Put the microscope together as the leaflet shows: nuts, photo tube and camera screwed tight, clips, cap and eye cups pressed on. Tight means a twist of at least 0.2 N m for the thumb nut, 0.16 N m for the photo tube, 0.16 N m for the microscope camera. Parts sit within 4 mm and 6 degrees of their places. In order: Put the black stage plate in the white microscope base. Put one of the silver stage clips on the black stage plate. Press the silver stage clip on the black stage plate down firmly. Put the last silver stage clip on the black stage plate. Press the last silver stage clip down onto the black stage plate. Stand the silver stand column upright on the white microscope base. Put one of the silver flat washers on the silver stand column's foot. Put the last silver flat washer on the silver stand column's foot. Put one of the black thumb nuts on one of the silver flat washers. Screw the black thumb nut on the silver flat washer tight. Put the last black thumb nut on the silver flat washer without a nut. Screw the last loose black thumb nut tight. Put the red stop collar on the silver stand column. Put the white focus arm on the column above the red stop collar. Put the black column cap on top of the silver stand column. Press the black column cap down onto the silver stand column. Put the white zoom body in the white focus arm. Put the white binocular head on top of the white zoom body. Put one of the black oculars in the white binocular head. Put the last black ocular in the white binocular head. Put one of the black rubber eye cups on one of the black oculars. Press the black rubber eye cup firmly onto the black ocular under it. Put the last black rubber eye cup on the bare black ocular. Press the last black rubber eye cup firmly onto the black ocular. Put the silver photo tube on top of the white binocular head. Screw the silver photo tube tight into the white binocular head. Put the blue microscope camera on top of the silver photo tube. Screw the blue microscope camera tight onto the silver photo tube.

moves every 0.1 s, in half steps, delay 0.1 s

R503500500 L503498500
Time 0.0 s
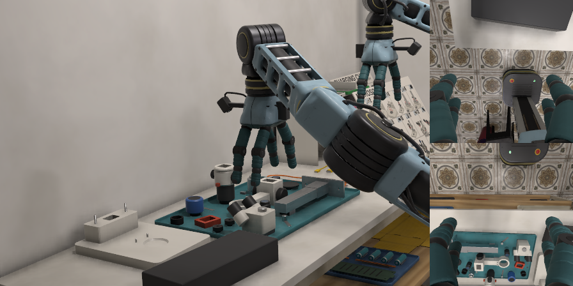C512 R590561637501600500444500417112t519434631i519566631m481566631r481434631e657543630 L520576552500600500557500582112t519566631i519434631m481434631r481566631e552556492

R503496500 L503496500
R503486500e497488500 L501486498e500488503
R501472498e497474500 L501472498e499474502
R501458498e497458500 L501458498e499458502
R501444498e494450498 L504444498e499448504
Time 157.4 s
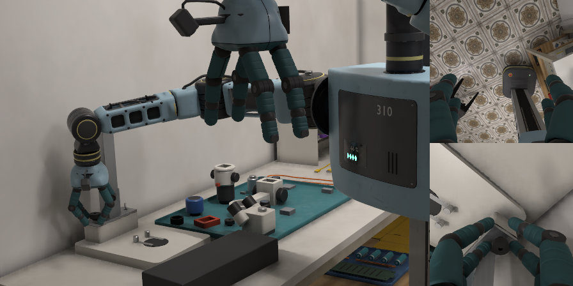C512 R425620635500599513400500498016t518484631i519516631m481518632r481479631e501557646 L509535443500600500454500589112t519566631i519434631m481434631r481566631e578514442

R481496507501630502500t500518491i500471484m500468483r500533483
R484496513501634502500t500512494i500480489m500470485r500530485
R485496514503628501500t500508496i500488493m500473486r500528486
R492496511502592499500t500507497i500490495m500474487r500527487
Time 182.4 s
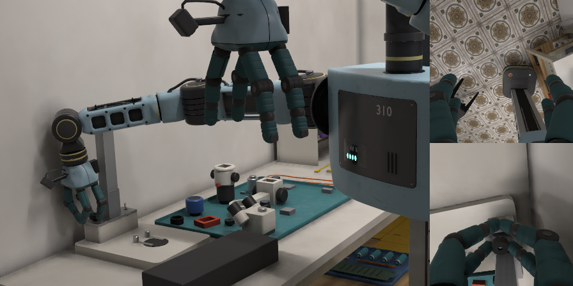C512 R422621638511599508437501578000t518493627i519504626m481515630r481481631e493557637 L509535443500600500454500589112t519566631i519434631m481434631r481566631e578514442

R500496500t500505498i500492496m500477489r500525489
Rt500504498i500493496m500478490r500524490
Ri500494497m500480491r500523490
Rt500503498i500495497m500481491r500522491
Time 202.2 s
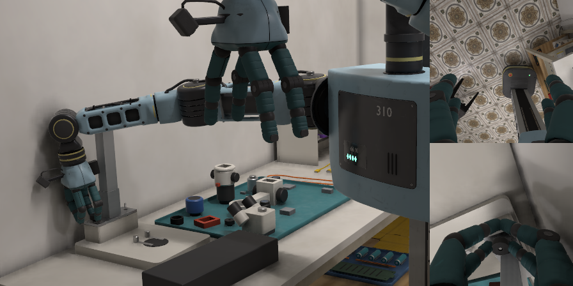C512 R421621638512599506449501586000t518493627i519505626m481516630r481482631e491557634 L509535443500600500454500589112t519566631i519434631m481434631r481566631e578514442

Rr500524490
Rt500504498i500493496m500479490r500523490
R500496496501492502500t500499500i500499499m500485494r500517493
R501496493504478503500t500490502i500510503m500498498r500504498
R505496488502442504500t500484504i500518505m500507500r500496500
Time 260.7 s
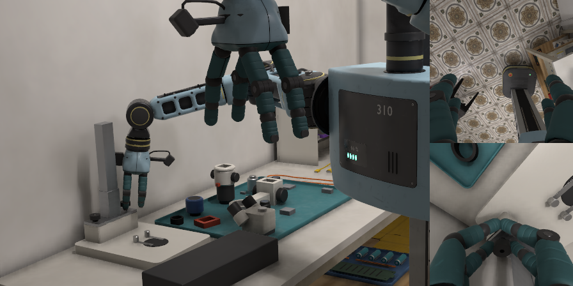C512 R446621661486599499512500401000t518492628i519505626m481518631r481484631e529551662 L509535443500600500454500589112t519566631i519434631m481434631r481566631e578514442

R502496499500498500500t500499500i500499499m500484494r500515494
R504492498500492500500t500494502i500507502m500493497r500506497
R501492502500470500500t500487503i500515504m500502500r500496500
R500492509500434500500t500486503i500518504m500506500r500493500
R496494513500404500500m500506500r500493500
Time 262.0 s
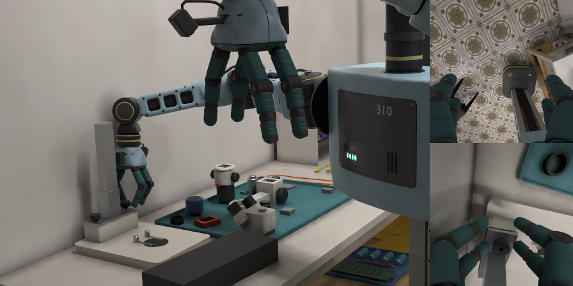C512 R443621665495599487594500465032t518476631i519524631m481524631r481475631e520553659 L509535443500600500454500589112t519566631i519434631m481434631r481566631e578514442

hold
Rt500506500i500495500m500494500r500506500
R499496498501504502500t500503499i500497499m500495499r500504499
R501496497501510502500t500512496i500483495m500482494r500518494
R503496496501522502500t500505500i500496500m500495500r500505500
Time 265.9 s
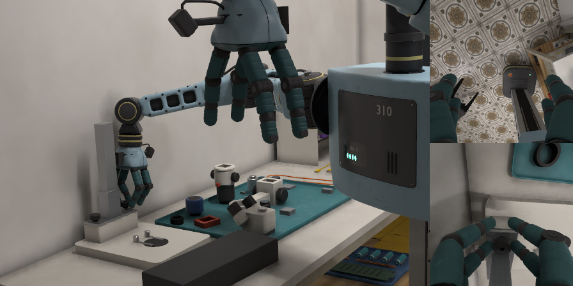C512 R444621665493599490582500443013t518486631i519515631m481519631r481482631e523552660 L509535443500600500454500589112t519566631i519434631m481434631r481566631e578514442

R514496479498618501500t500511495i500483491r500526488e530496510
R510496479498612501500t500506498i500490495m500475489r500525489
R506496486498580501500t500504498i500493496m500478490r500523490
R504496491498544501500t500503499i500494497m500479491r500521491
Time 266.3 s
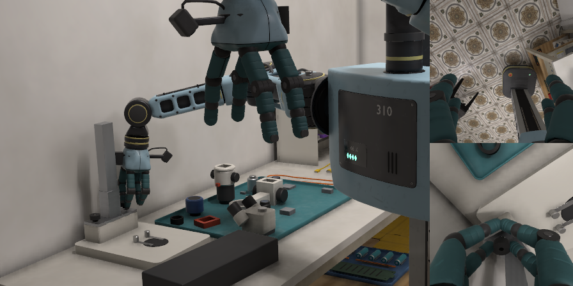C512 R446621662487599497530501405000t518493627i519505626m481517631r481483631e529552662 L509535443500600500454500589112t519566631i519434631m481434631r481566631e578514442

Rt500502499i500496498m500481492r500520492
Ri500497499m500482493r500519493
Rt500501499m500483493r500518493
R504496498500500500500t500501500i500497499
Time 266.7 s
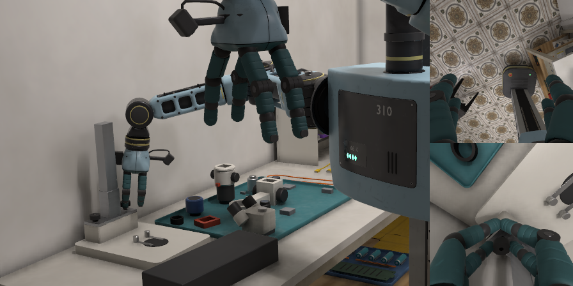C512 R446621661486599499511500401000t518493627i519506627m481517631r481482631e529552662 L509535443500600500454500589112t519566631i519434631m481434631r481566631e578514442

Ri500498499m500484494r500517493
Ri500497499m500483494r500518493
R503496501500496500500t500500499i500499499m500485494r500516494
R504496503500490500500t500494501i500507502m500493497r500507497
R504496507500468500500t500487503i500515504m500503500r500497500
R502496513500434500500t500485503i500517504m500506500r500494500
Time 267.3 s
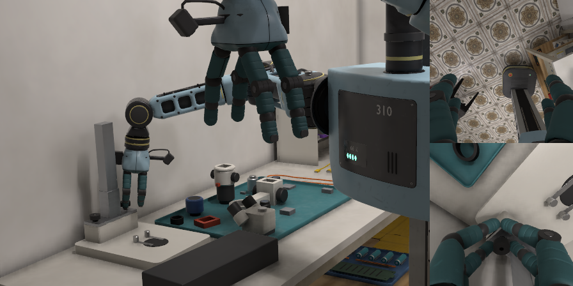C512 R446620661487599498515500401003t518489628i519508628m481518631r481482631e529552662 L509535443500600500454500589112t519566631i519434631m481434631r481566631e578514442

R497498517500402500500m500506500r500493500
R494498519500386500500i500507501m500505500r500495500
R488500517501380502500m500502500r500498500
R487498513501378502500
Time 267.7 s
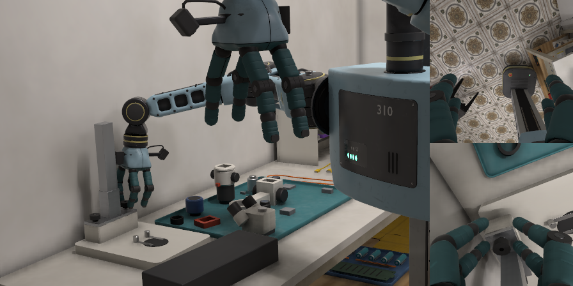C512 R445620664490599492563500422031t518476631i519523631m481524631r481476631e527552662 L510535443500600500454500589112t519566631i519434631m481434631r481566631e578514442

R488498508501398502500
R494498505501436502500
R499498503501470502500
hold
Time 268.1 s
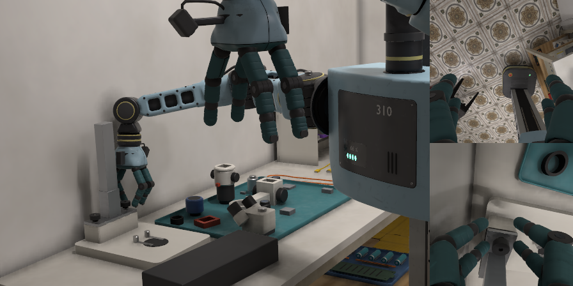C512 R443620666495599487594500465032t518476631i519523631m481524631r481476631e521553659 L509535443500600500454500589112t519566631i519434631m481434631r481566631e578514442

hold
hold
R501500497500504500500t500505500i500496500m500495500r500506500
R500502496500506500500t500510500r500510500
R500502496500512500500t500507500i500495500m500495500r500505500
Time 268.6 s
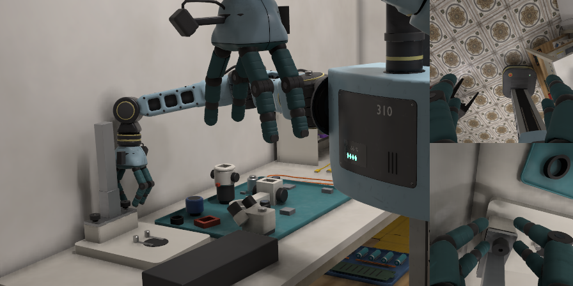C512 R443620666495599488594501467030t518477631i519523631m481524631r481477631e520553659 L509535443500600500454500589112t519566631i519434631m481434631r481566631e578514442

R504500496500522500500t500504500i500496500m500495500r500502500
R510498493500552500500t500502500i500496500m500499499r500500499
R515496490500584500500i500496500m500500499e532496515
R518496487500606500500t500502499i500496499m500494498r500506498e537498515
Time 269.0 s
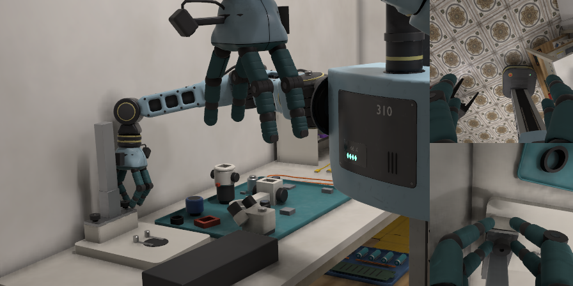C512 R443621665494599488589500455017t518484631i519518631m481520631r481481631e522553660 L509535443500600500454500589112t519566631i519434631m481434631r481566631e578514442

R516496483498616501500t500508497i500488495m500484495r500516495
R512498480498618501500t500514494i500479490m500474490r500526489
R510498479498612501500t500515492i500477487m500471485r500530485
R506498486498580501500t500509495i500486492m500473487r500528486
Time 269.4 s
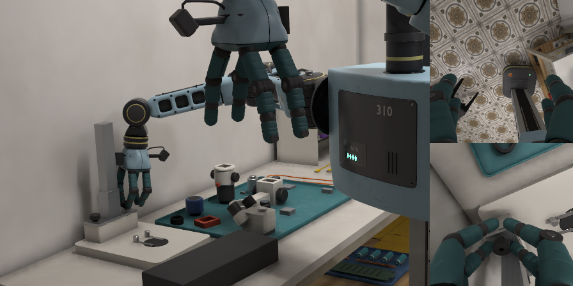C512 R445621663488599495545501411000t518492628i519507627m481518631r481483631e528552662 L509535443500600500454500589112t519566631i519434631m481434631r481566631e578514442

R504498491498544501500t500505497i500491495m500477489r500524489
Rt500504498i500493497m500479491r500522490
Rt500504499i500494498r500521491
Rt500504499m500480492
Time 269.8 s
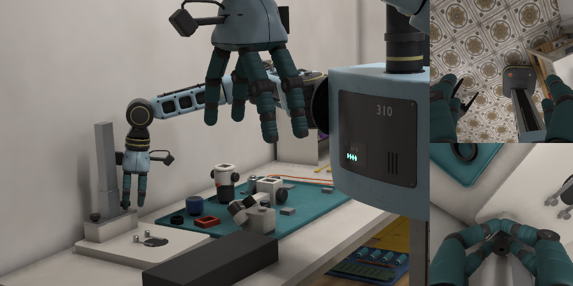C512 R446621661486599499511500401000t518493627i519505626m481517631r481483631e529551662 L509535443500600500454500589112t519566631i519434631m481434631r481566631e578514442

Ri500494497
R504498500500496500500t500502499i500496498m500482493r500519493
R505498502502490499500t500495501i500505501m500492497r500509497
R504498507502468499500t500486503i500515504m500503500r500498500
R502498513502432499500t500484503i500518504m500506500r500494500
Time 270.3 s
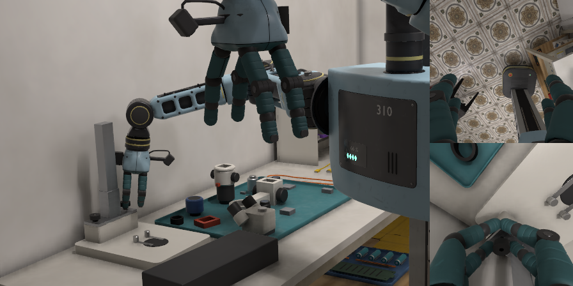C512 R446621661486599499513500401000t518492628i519506627m481518631r481482631e529551662 L509535443500600500454500589112t519566631i519434631m481434631r481566631e578514442

R496496515500402500500i500515503m500507500r500493500
R491496518500386500500
R488498515500380500500m500502500r500498500
R484498513500378500500
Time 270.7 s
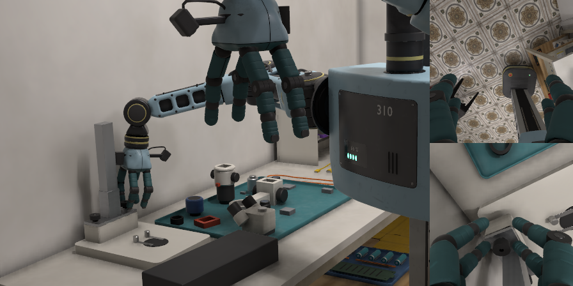C512 R445621664489599493556500417030t518476631i519523631m481524631r481476631e527552662 L510535443500600500454500589112t519566631i519434631m481434631r481566631e578514442

R487498509500398500500
R493498504501436502500
R498498501501470502500
hold
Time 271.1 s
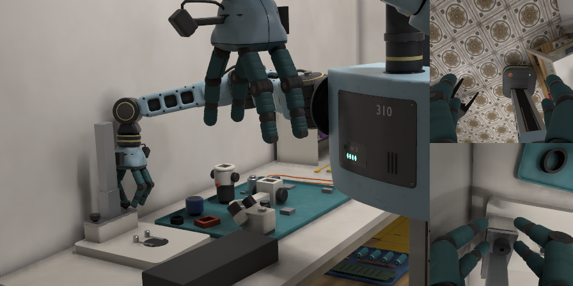C512 R443621665495599487593500463032t518476631i519524631m481525631r481476631e520553659 L509535443500600500454500589112t519566631i519434631m481434631r481566631e578514442

hold
hold
R503496501500502500500t500506500i500495500m500495500r500506500
R503496501501506502500t500503499i500497499m500497499r500504499
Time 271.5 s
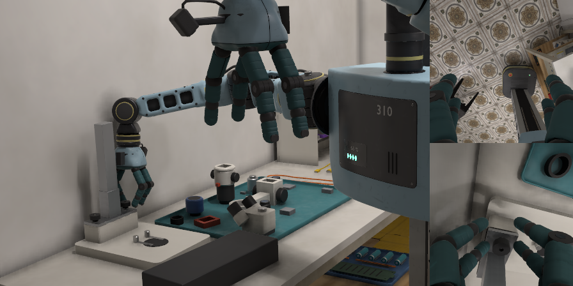C512 R443621666495599487594500467032t518476631i519524631m481525631r481476631e520553659 L509535443500600500454500589112t519566631i519434631m481434631r481566631e578514442

R504496500501512502500t500511497i500483495m500483495r500517495
R505496497500522500500t500504500i500496500m500496500r500505500
R511496495500552500500i500498501m500503501r500498501e521502510
R516498492500584500500t500501502i500501503m500503501e530500516
